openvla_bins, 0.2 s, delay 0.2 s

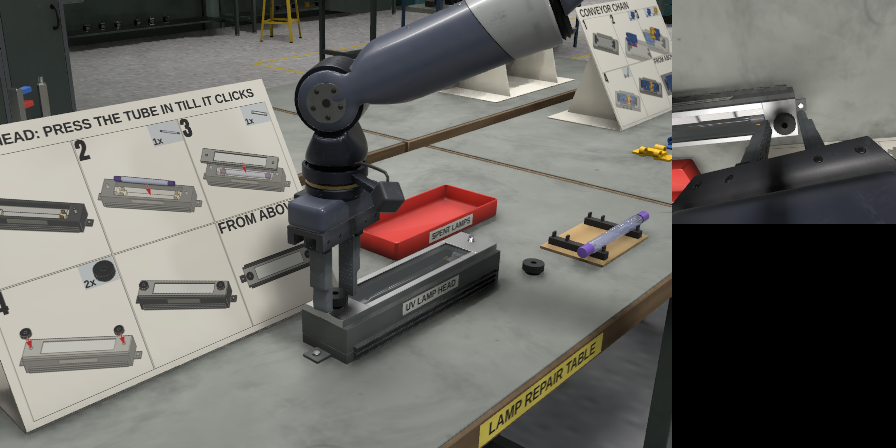R 0 76 870, 1 93 37, -57 31 -76, 39. Base. Camera 1316, 0 -93 -37

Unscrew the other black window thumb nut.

128 128 128 128 203 158 91 128 128 128
